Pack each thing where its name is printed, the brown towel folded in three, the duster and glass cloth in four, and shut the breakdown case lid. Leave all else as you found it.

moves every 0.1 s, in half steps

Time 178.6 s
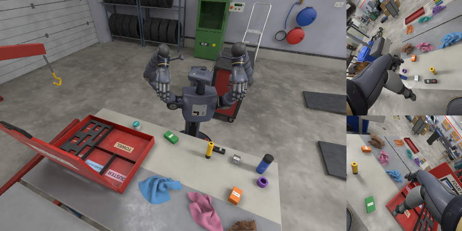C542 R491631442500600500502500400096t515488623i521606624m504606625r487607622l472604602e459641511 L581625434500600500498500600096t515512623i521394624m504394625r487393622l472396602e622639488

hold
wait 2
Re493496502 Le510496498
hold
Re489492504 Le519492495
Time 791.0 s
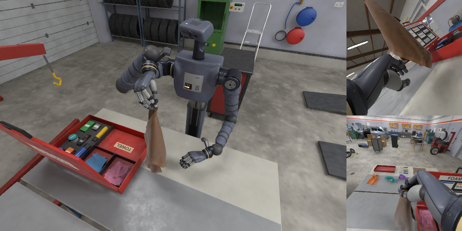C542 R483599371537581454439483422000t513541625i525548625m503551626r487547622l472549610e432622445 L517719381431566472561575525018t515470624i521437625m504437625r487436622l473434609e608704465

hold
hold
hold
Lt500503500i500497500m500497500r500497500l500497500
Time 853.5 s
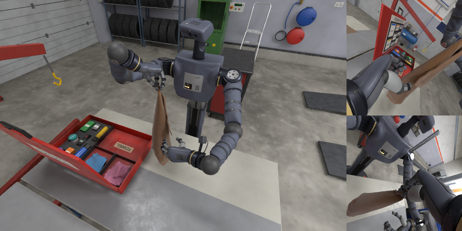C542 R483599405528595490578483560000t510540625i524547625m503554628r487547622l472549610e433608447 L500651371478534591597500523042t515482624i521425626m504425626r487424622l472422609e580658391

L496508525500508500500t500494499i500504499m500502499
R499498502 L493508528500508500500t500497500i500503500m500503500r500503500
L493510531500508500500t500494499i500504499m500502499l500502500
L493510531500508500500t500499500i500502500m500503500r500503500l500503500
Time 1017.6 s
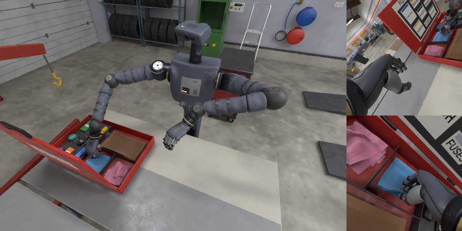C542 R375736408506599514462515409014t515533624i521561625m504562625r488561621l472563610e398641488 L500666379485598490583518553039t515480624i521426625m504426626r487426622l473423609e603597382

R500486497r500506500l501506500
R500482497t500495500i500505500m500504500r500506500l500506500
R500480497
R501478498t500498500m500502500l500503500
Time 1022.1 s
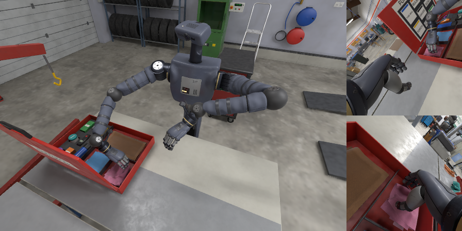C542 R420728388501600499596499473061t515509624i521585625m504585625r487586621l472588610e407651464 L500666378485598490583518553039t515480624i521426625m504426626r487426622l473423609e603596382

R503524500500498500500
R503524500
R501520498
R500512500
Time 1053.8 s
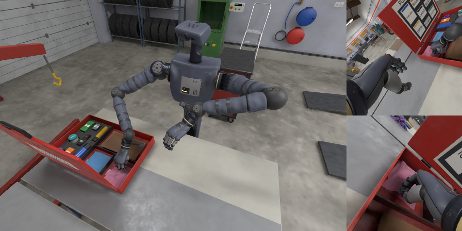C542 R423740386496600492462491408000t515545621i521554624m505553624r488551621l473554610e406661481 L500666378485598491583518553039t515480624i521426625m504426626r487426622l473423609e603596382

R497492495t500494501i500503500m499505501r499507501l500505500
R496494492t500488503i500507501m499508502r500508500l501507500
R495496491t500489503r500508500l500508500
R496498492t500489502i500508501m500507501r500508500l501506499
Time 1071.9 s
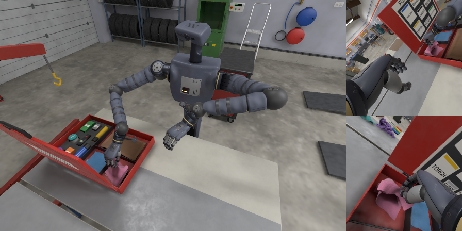C542 R415717379494599487455486412000t517543622i521558625m504557625r488553622l473555610e403655482 L500666379485598490583518553039t515480624i521426625m504426626r487426622l473423609e603597382

R497490497
R498496499
hold
hold
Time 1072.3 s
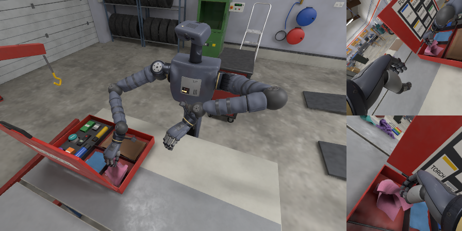C542 R415716379494599487455486412000t517543622i521558625m504557625r488553622l473555610e403654481 L500666379485598490583518553039t515480624i521426625m504426626r487426622l473423609e603596382

hold
hold
hold
hold
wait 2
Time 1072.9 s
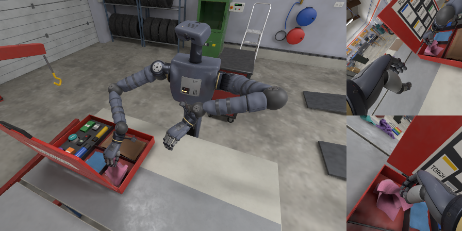C542 R415716379494599487455486412000t517543622i521558625m504557625r488553622l473555610e403654481 L500666379485598490583518553039t515480624i521426625m504426626r487426622l473423609e603596382

R497500497500496500500
R491500495500494500500
R487498494497492500500
R487498494497490500500
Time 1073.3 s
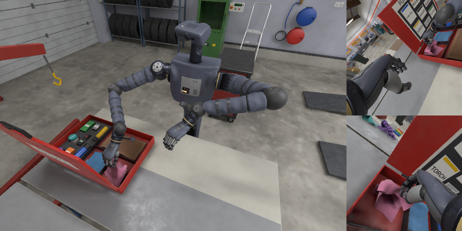C542 R413716378494599487459485410000t517543622i521558625m504557625r488553622l473555610e402654482 L500666378485598490583518553039t515480624i521426625m504426626r487426622l473423609e603597382

R484498495497490500500
R485500493497490500500
R485500493499490502500
R485500493499490502500m500496498
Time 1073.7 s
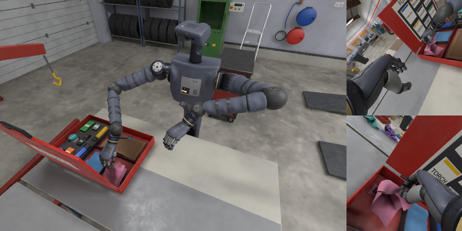C542 R410716376495599485466484407000t517543622i521558625m504557625r488553622l473555610e402652482 L500666379485598490583518553039t515480624i521426625m504426626r487426622l473423609e603597382

R485500493497490500500
R487500494497492500500
R494504498499494502500
R500510500
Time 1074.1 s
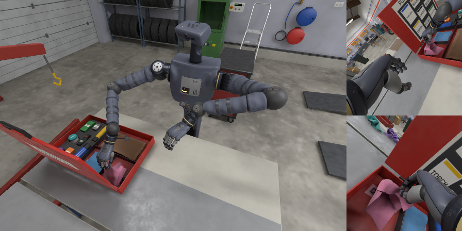C542 R407717375495598483472482406000t517543622i521558625m504557625r488553622l473555610e402651482 L500666379485598490583518553039t515480624i521426625m504426626r487426622l473423609e603597382

R503512503
R503512503
R503510500
R503508500
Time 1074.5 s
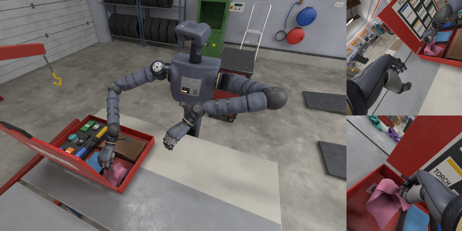C542 R408719375495598483472482406000t517543622i521558625m504557625r488553622l473555610e402653482 L500666379485598490583518553039t515480624i521426625m504426626r487426622l473423609e603597382

R502504501
hold
hold
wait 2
R503502503501502498500
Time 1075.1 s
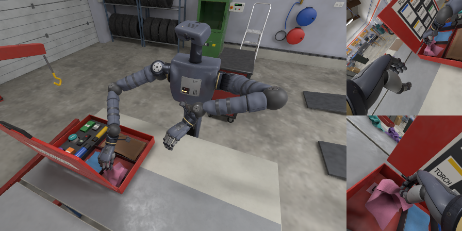C542 R408720375495598483472482406000t517543622i521558625m504557625r488553622l473555610e402653482 L500666379485598490583518553039t515480624i521426625m504426626r487426622l473423609e603596382

R507502503
R512502507501502498500
R514502508503504500500
R512502510503506500500
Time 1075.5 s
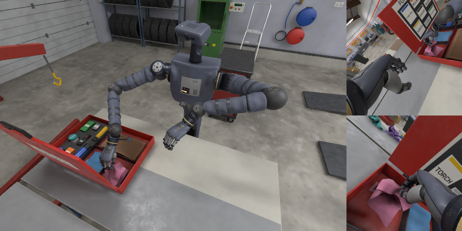C542 R410720377495599485470484406000t517543622i521558625m504557625r488553622l473555610e402653483 L500666379485598490583518553039t515480624i521426625m504426626r487426622l473423609e603597382

R514504508
R514504508503504500500
R515504510503504500500
R515504510503504500500
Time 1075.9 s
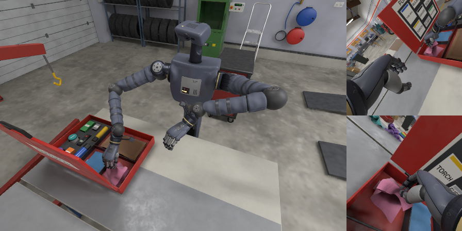C542 R413721379495599486467486407000t517543622i521558625m504557625r488553622l473555610e403655483 L500666379485598490583518553039t515480624i521426625m504426626r487426622l473423609e603596382

R512506510503506500500
R512506507501506498500
R512508507501506498500
R509510508503506500500
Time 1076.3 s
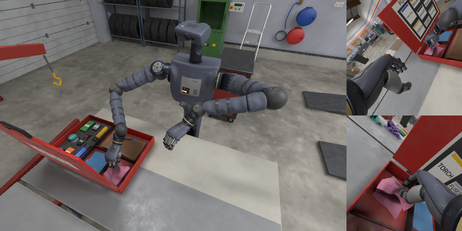C542 R416723381496599488462487408000t517543622i521558625m504557625r488553622l473555610e403656483 L500666379485598490583518553039t515480624i521426625m504426626r487426622l473423609e603596382

R509512508503506500500
R509510508503508500500
R511510509504508498500
R509512508504506498500
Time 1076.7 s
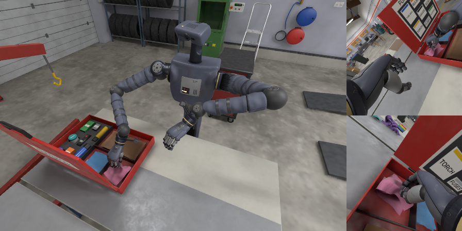C542 R418725382496599491457490410000t517543622i521558625m504557625r488553622l473555610e404658483 L500666379485598490583518553039t515480624i521426625m504426626r487426622l473423609e603596382

R507514508501504498500
R505514507501504498500
R503512505503506500500
R503512505503506500500
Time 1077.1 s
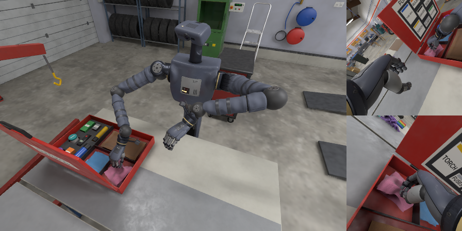C542 R419728384496600492454491412000t517543622i521558625m504557625r488553622l473555610e405659482 L500666379485598490583518553039t515480624i521426625m504426626r487426622l473423609e603596382

R505512507503506500500
R503510505
R503508503501502498500
hold
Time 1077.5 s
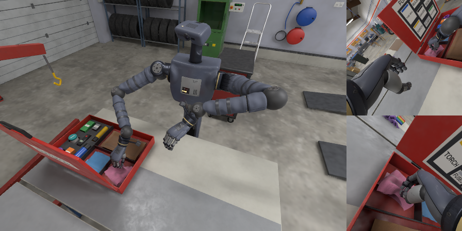C542 R420730385497600494451493413000t517543622i521558625m504557625r488553622l473555610e406661482 L500666379485598490583518553039t515480624i521426625m504426626r487426622l473423609e603596382

hold
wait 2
R499502502500502500500
R496506502
R494508501501504498500
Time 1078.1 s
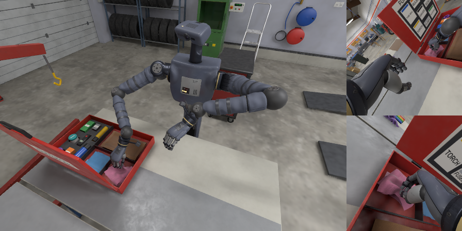C542 R419731385497600494450493414000t517543622i521558625m504557625r488553622l473555610e406661482 L500666379485598490583518553039t515480624i521426625m504426626r487426622l473423609e603597382

R496510499503504500500
R496512499503504500500
R494512501501504498500
R494510501501504498500e501498493
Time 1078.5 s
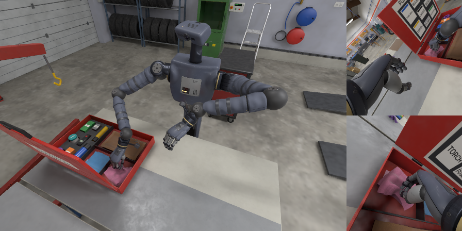C542 R418734385498600496447495415000t517543622i521558625m504557625r488553622l473555610e406662481 L500666378485598490583518553039t515480624i521426625m504426626r487426622l473423609e603596382

R496510499503504500500
R494510498
R493510499501502498500
R493508499503504497500
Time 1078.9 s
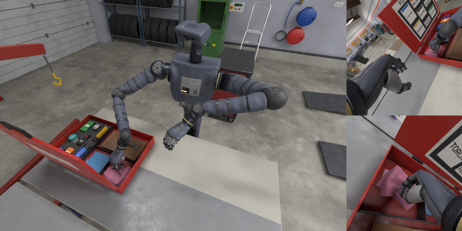C542 R417736385499600498445497416000t517543622i521558625m504557625r488553622l473555610e407662480 L500666378485598490583518553039t515480624i521426625m504426626r487426622l473423609e603596382

R496508499
R494508498503502500500
R493510499503502500500
R494508498501502498500
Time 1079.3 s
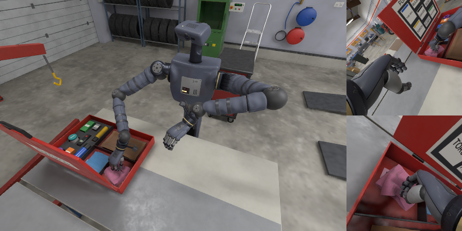C542 R416738385499600499444499417000t517542622i521558625m504557625r488553622l473555610e407663479 L500666379485598490583518553039t515480624i521426625m504426626r487426622l473423609e603596382

R496506499501502498500
hold
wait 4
R500498500t500510496i500492497r500501500
Rt499503499i500496499m500499500r500503500l500503500
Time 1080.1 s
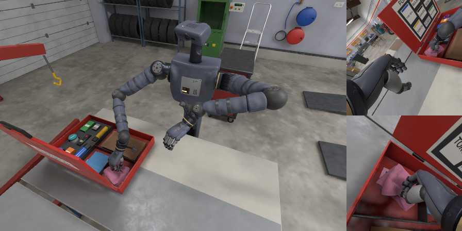C542 R415738385500600500443500418000t517542622i521558625m504557625r488553622l473555610e408663478 L500666379485598490583518553039t515480624i521426625m504426626r487426622l473423609e603596382

R502498501t498493501i500502500m500504500r500508500l500505500
R502498501t498489502i500504501m500505501r500508500l500505499
R500496500t498486502i500508501m500508501r500508500l501506500
R500492500t499491501i500506500m500505500r500506500l500507500
